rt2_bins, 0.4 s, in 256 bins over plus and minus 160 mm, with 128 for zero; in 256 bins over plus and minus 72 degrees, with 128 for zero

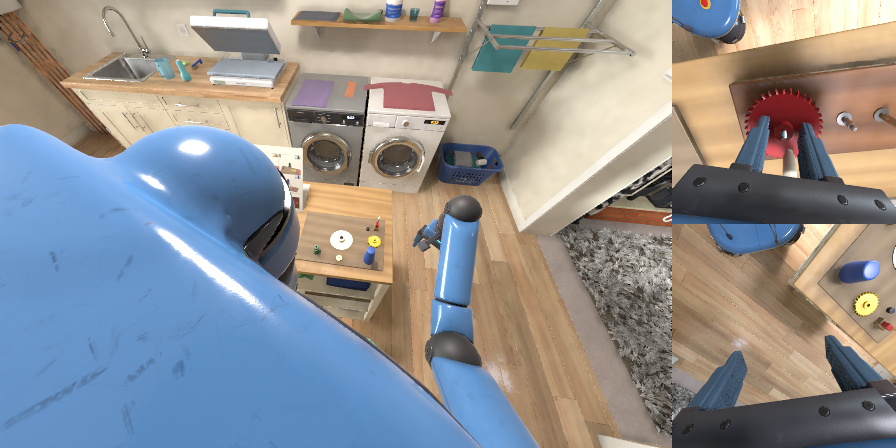R 525 92 238, 0 0 -100, 0 100 0, 94. L 169 621 52, 0 0 -100, -34 94 0, 36. Base. Camera 78 53 886, 38 42 -83, 74 -67 0

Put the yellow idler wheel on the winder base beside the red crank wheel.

0 128 128 128 128 128 128 0 130 126 140 128 128 128 157 128 128 128
